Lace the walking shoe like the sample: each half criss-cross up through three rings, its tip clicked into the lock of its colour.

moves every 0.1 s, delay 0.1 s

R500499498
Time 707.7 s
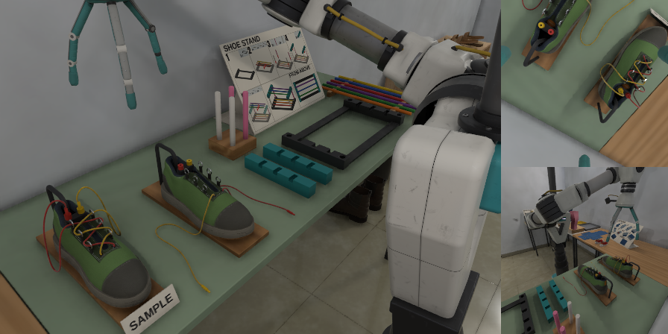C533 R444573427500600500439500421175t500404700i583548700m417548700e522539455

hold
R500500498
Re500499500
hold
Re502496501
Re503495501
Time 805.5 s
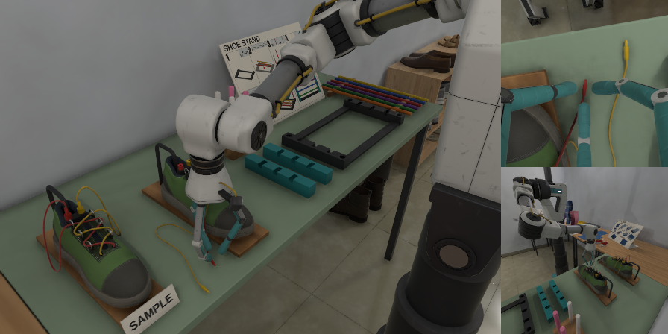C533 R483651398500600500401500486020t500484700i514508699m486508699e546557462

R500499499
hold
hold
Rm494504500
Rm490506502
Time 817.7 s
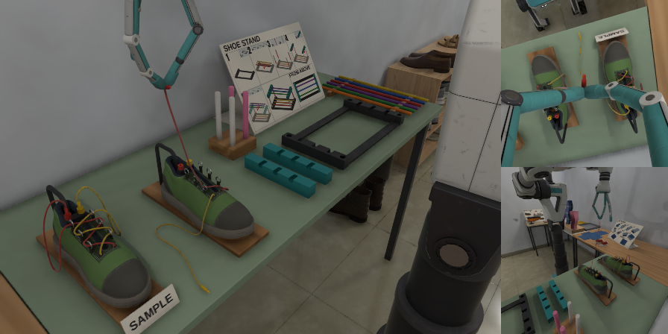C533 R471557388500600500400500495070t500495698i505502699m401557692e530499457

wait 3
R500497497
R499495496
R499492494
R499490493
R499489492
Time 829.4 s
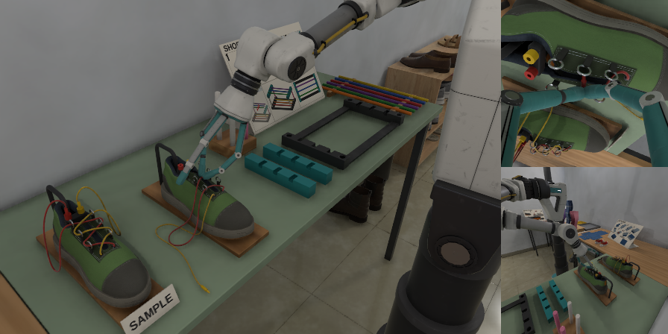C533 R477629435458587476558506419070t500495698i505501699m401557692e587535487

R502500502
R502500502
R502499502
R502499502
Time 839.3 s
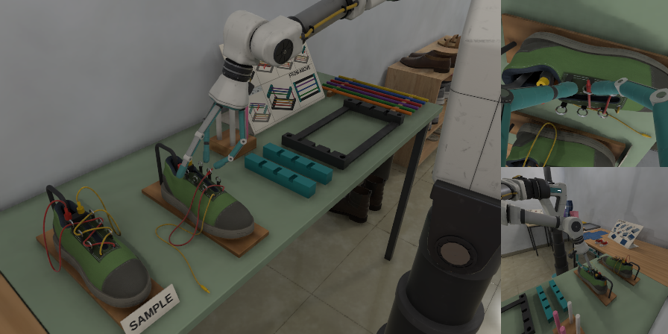C533 R480626443471595488551505414084t500484699i513508699m401557692e582532486

R502505499e505500501
R503505499501500501500
R502505499501500501500
R500505499
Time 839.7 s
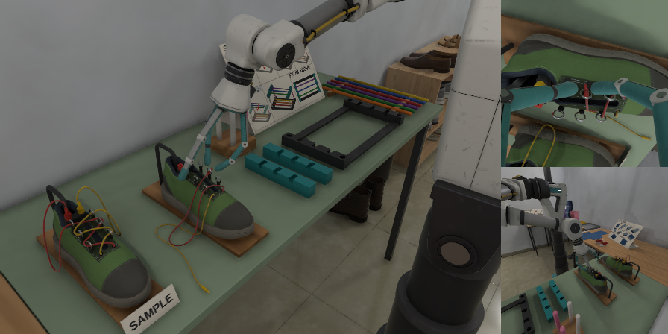C533 R480628443470595488551505414084t500484699i513508699m401557692e582533486

R499505498
R499505498
R499503497
hold
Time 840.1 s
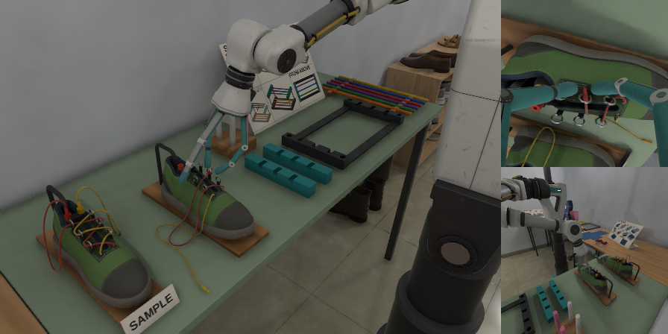C533 R480630443469594489551506414084t500484699i513508699m401557692e582534486

hold
hold
Rt500504501i495497501
hold
Rt500505501i495497500
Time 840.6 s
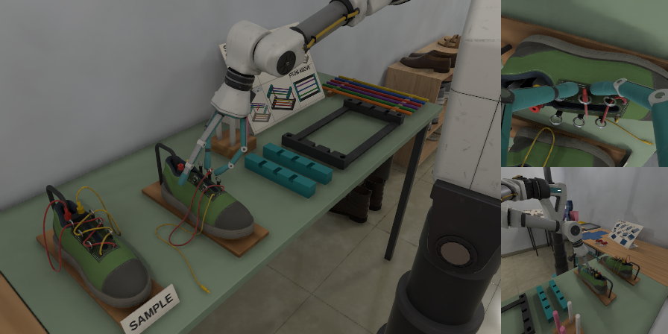C533 R480631443469594489551506414083t500485699i513507700m401557692e582534486

Rt500506499i496498499
Rt500505499i497498499
hold
Rt500503500i497498500
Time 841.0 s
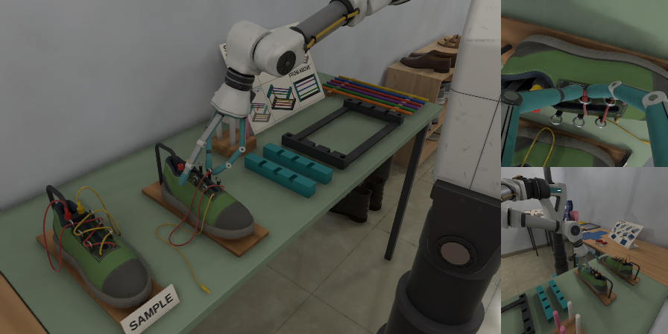C533 R480631443469594489551506414074t500492700i507505700m401557692e582534486

Rt500504500i496497499
Rt500505499i495495499
Rt500506499i494494498
Rt500506498i494493497
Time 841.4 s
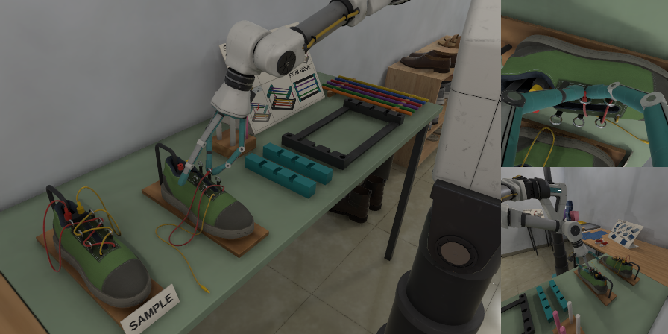C533 R480631443469594489551506414073t500493700i506505700m401557692e582534486

Rt500505497i495492497
hold
hold
Rt500498501i502503500
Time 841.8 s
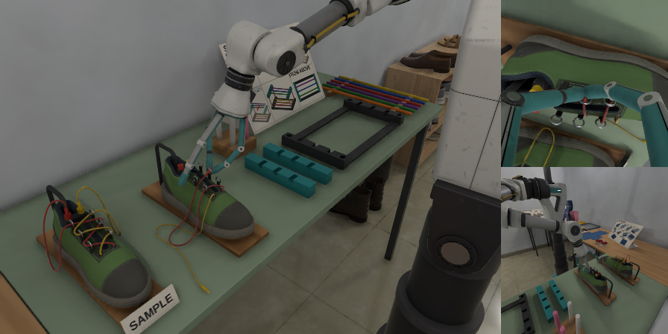C533 R480631443469595489551506414069t500496698i504500699m401557692e582534486

hold
hold
Ri500501500
Rt500499500
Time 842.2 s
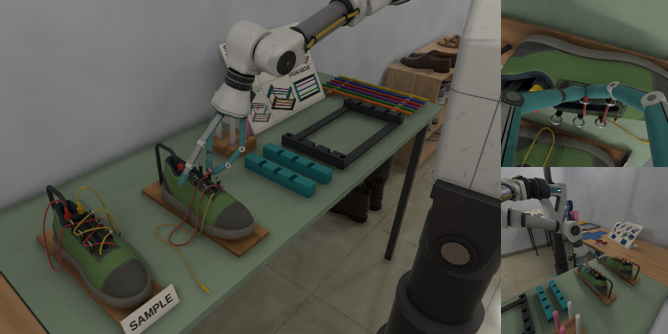C533 R480631443469594489551506414072t500494699i506503699m401557692e582534486

hold
hold
hold
R502500500
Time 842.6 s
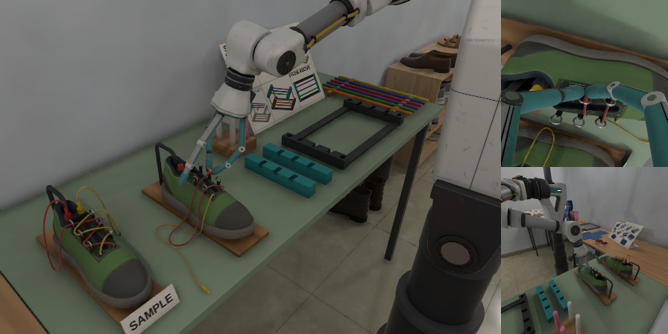C533 R480631443469594489551506414072t500493699i506503699m401557692e582534486

R503500501t500501500
R504501503
R504500504
R504499505
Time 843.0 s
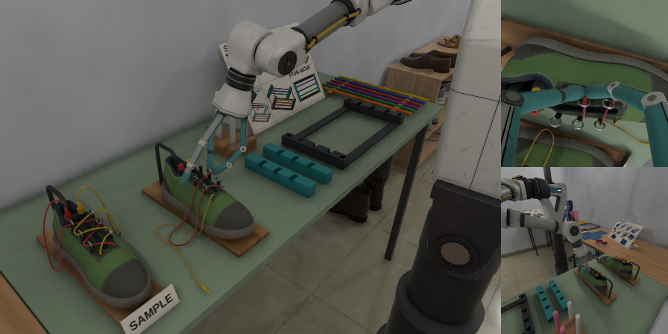C533 R481631444469594489551506414072t500494699i506504699m401557692e583534486

R504497504
R502494502502500499500
R501492500505500498500
R499490496508501497500
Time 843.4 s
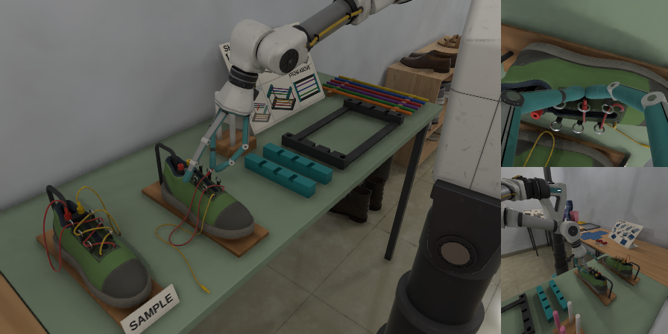C533 R482630446470595490551507414072t500494699i506504699m401557692e584534486

R498489493510502496500
R496488491511502496500
R495489490511502496500
R494491488510501496500
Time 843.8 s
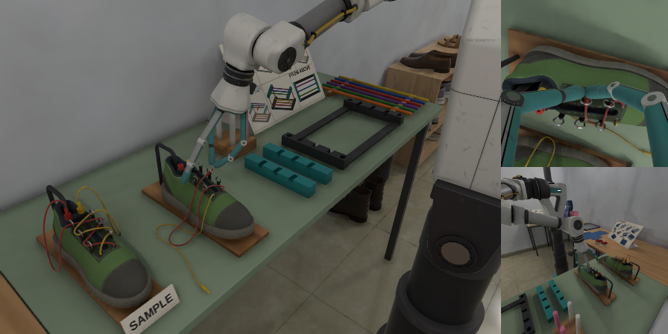C533 R481627445474596501550514414072t500494699i506504699m401557692e579532486

R493494486508500497500
R492496485506500497500
R492498485505500497500
R493500486505500497500
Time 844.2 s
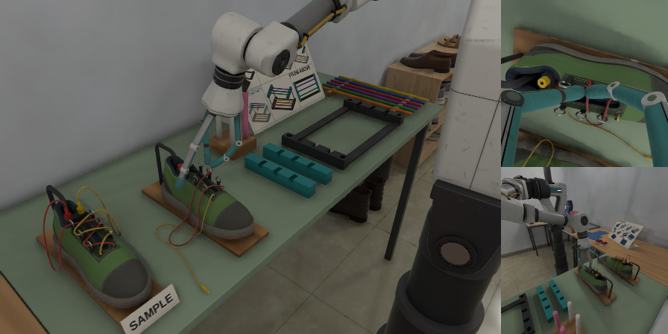C533 R479625441478597509550520416072t500494699i506504699m401557692e570532483

R493502486504500498500
R494502487503500499500
R495501490502500499500
hold
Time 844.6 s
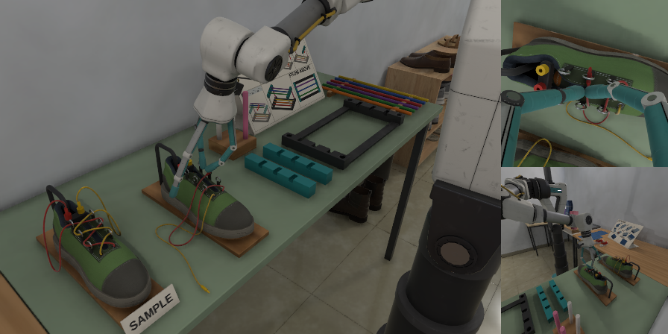C533 R477626438480597514550522416072t500494699i506504699m401557692e563532480

hold
R500499498
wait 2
R500501498500501500500
R500503498500502500500
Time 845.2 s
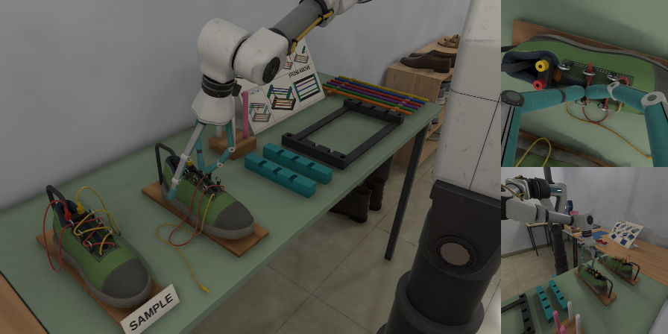C533 R476626437480597514550522417072t500494699i506504699m401557692e561532480

R499505499501504500500
R500506499
R500506499
R501506499
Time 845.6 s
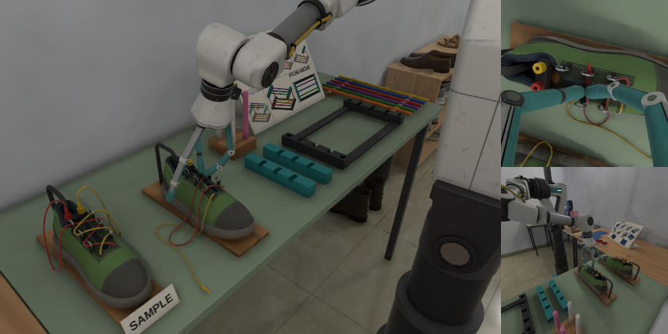C533 R476628437481597515548523415072t500494699i506504699m401557692e560534479

R501505500
R501503500
R501501501
R502499502
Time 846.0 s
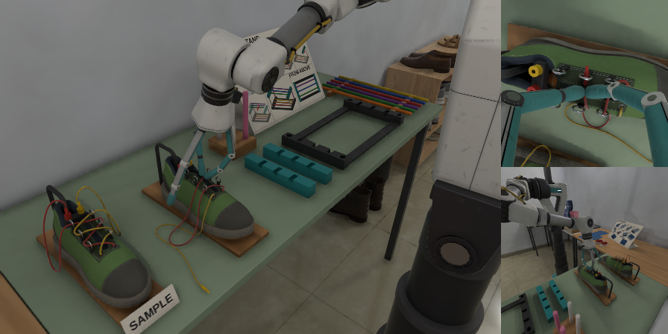C533 R476630437481597515547523415072t500494699i506504699m401557692e560535479

R503499503
R503499503
R502499502
R501499501
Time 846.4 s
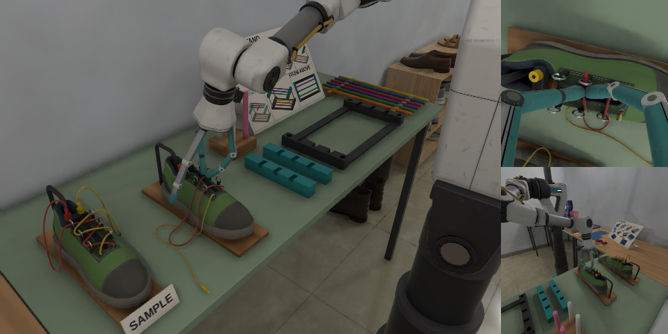C533 R477630438481597516547523415072t500494699i506504699m401557692e561535479

hold
hold
hold
R501499499
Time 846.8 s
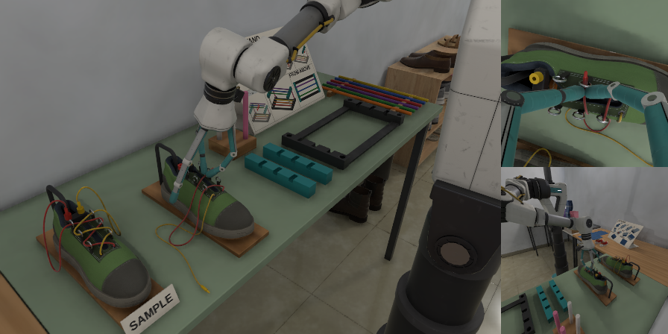C533 R477630439481597515547523415072t500494699i506504699m401557692e562535480

R501499500499500500500
hold
Ri500499500
R500497498i500498500
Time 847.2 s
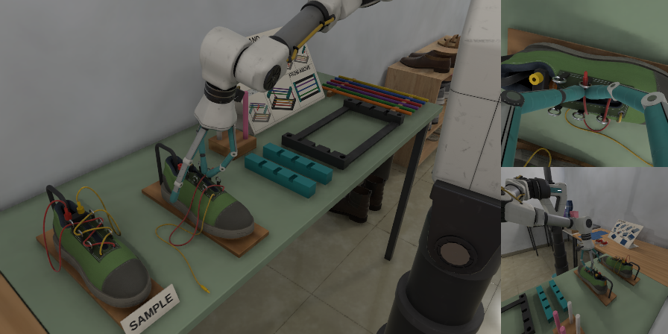C533 R478630439481597515547522415072t500494699i505504699m401557692e562535480

R500495497i501497501e499494501
R500491497i501497501
R501488498i501499500
R502487500499500500500i500500499
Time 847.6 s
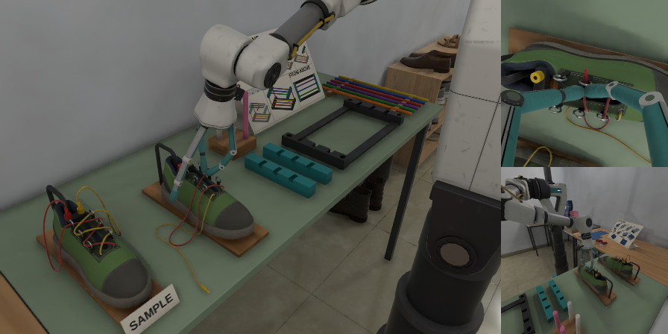C533 R478629439481597515547522415072t500493700i506502700m401557692e562533480

R504490503498500501500
R505494506i499501500
R507497508498500501500
R507499508
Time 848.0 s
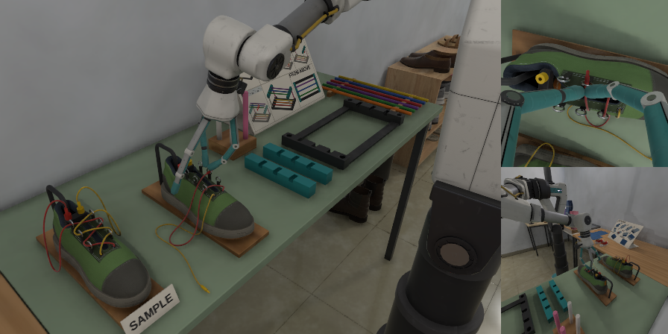C533 R479626440480597513547521414072t500493700i506503700m401557692e564531481

R506500506
hold
R502500500
hold
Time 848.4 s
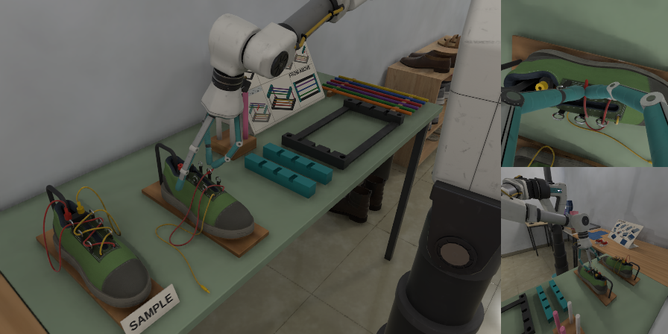C533 R480626442480597512547520414072t500494700i506504700m401557692e568531483

hold
Rt500495500i505502500
hold
Rt500494500i505503500
hold
